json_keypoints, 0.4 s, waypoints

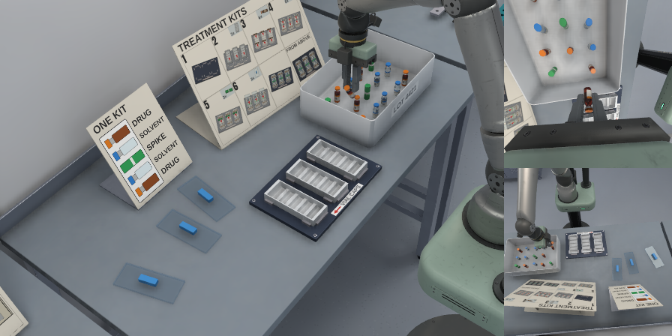R 509 -93 156, -11 15 -98, -99 -2 11, 15. Camera -238 1083 1312, 48 -50 -72, -77 -64 -6
{"arm": {"points": [522.3, -111.5, 273.5, 525.8, -92.7, 153.8, 491.3, -93.5, 157.7]}}

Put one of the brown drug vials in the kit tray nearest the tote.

{"arm": {"points": [486.0, 20.6, 247.8, 476.0, -26.4, 136.8, 446.0, -27.2, 144.1]}}
